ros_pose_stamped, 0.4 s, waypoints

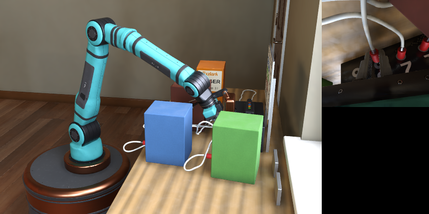R 725 -462 51, 50 3 -87, 25 95 18, 16. Base. Camera 431 -1886 717, 3 93 -37, 100 -3 -2
pose: {position: {x: 0.7245, y: -0.4620, z: 0.0507}, orientation: {x: 0.146, y: 0.955, z: 0.054, w: 0.252}}
gripper: {position: 0.0162}
base: {forward: 0.0000, left: 0.0000, turn_left: 0.000}

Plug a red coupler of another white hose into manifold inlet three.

pose: {position: {x: 0.7404, y: -0.4658, z: 0.0510}, orientation: {x: 0.145, y: 0.956, z: 0.056, w: 0.247}}
gripper: {position: 0.0010}
base: {forward: 0.0002, left: -0.0001, turn_left: 0.000}
